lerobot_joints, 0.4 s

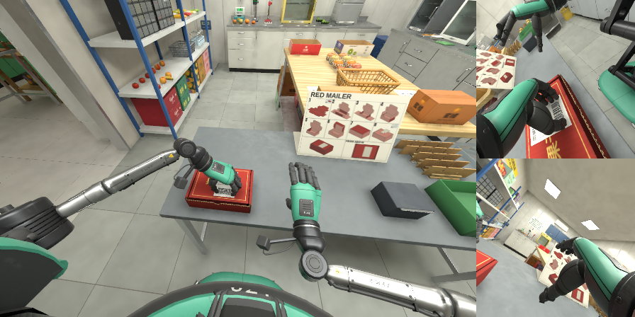R joints 27 55 -83 131 -64 -81 102, 398 -123 166, 82 -1 -58, 58 -1 82, 96, tips 15 -12 123, 22 106 124, 4 107 125, -13 107 122, -28 104 102. L joints 37 45 -51 105 -99 68 129, 397 92 83, 0 0 -100, 2 100 0, 44, tips 16 -17 125, 21 -76 125, 4 -76 125, -13 -77 122, -27 -79 109. Torso joints 313. Base. Head 6 44. Camera 107 9 588, 67 8 -74, 11 -99 -1
{"right_j1.pos": 26.9, "right_j2.pos": 55.3, "right_j3.pos": -83.4, "right_j4.pos": 130.7, "right_j5.pos": -64.3, "right_j6.pos": -80.9, "right_j7.pos": 101.5, "right_grip.pos": 100, "right_thumb_x.pos": 14.8, "right_thumb_y.pos": -12.1, "right_thumb_z.pos": 122.9, "right_index_x.pos": 21.5, "right_index_y.pos": 105.9, "right_index_z.pos": 124.1, "right_middle_x.pos": 4.2, "right_middle_y.pos": 106.6, "right_middle_z.pos": 125.1, "right_ring_x.pos": -12.5, "right_ring_y.pos": 106.7, "right_ring_z.pos": 121.8, "right_little_x.pos": -28.1, "right_little_y.pos": 104.4, "right_little_z.pos": 102.2, "left_j1.pos": 36.8, "left_j2.pos": 45.2, "left_j3.pos": -50.5, "left_j4.pos": 105.0, "left_j5.pos": -99.0, "left_j6.pos": 67.5, "left_j7.pos": 129.4, "left_grip.pos": 46, "left_thumb_x.pos": 15.7, "left_thumb_y.pos": -17.1, "left_thumb_z.pos": 124.5, "left_index_x.pos": 21.2, "left_index_y.pos": -76.3, "left_index_z.pos": 125.0, "left_middle_x.pos": 4.1, "left_middle_y.pos": -76.1, "left_middle_z.pos": 125.0, "left_ring_x.pos": -12.8, "left_ring_y.pos": -76.7, "left_ring_z.pos": 121.7, "left_little_x.pos": -27.3, "left_little_y.pos": -79.0, "left_little_z.pos": 108.7, "t1.pos": 313.3, "forward.pos": 0.0, "left.pos": 0.0, "turn_left.pos": 0.0, "pan.pos": 6.1, "tilt.pos": 44.4}

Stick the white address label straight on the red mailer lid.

{"right_j1.pos": 27.0, "right_j2.pos": 55.2, "right_j3.pos": -83.4, "right_j4.pos": 130.6, "right_j5.pos": -64.2, "right_j6.pos": -80.9, "right_j7.pos": 101.5, "right_grip.pos": 100, "right_thumb_x.pos": 14.8, "right_thumb_y.pos": -12.1, "right_thumb_z.pos": 122.9, "right_index_x.pos": 21.4, "right_index_y.pos": 105.6, "right_index_z.pos": 124.2, "right_middle_x.pos": 4.3, "right_middle_y.pos": 106.0, "right_middle_z.pos": 124.8, "right_ring_x.pos": -12.4, "right_ring_y.pos": 106.0, "right_ring_z.pos": 121.7, "right_little_x.pos": -28.0, "right_little_y.pos": 104.4, "right_little_z.pos": 102.4, "left_j1.pos": 36.7, "left_j2.pos": 44.9, "left_j3.pos": -50.8, "left_j4.pos": 104.4, "left_j5.pos": -99.0, "left_j6.pos": 67.6, "left_j7.pos": 129.2, "left_grip.pos": 49, "left_thumb_x.pos": 14.6, "left_thumb_y.pos": -16.5, "left_thumb_z.pos": 123.4, "left_index_x.pos": 21.2, "left_index_y.pos": -76.5, "left_index_z.pos": 125.0, "left_middle_x.pos": 4.1, "left_middle_y.pos": -81.5, "left_middle_z.pos": 127.0, "left_ring_x.pos": -12.8, "left_ring_y.pos": -76.8, "left_ring_z.pos": 121.6, "left_little_x.pos": -27.2, "left_little_y.pos": -78.5, "left_little_z.pos": 108.7, "t1.pos": 313.1, "forward.pos": -0.1, "left.pos": 0.1, "turn_left.pos": 0.0, "pan.pos": 6.1, "tilt.pos": 44.4}
